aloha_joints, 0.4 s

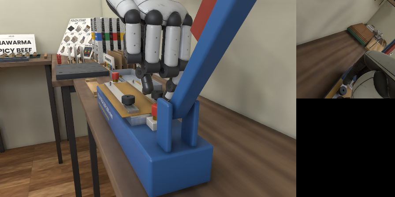R joints 5 2 94 -62 88 51, 572 -167 103, -1 0 -100, 25 -97 0, 18, tips 21 39 176, 21 95 178, 9 62 104, -14 58 91, -30 55 84. Torso joints 204. Base. Camera 411 -507 205, 37 88 -31, 92 -39 0
[0.093, 0.030, 1.638, -1.081, 1.541, 0.895, 0.13, 0.021, 0.039, 0.176, 0.021, 0.095, 0.178, 0.009, 0.062, 0.104, -0.014, 0.058, 0.091, -0.030, 0.055, 0.084, 0.204, 0.000, 0.000, 0.000]

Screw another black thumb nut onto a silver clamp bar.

[0.246, -0.125, 1.802, -0.614, 1.049, 0.297, 0.13, 0.021, 0.039, 0.176, 0.021, 0.094, 0.178, 0.009, 0.062, 0.106, -0.014, 0.057, 0.094, -0.030, 0.055, 0.084, 0.204, 0.000, 0.000, 0.000]
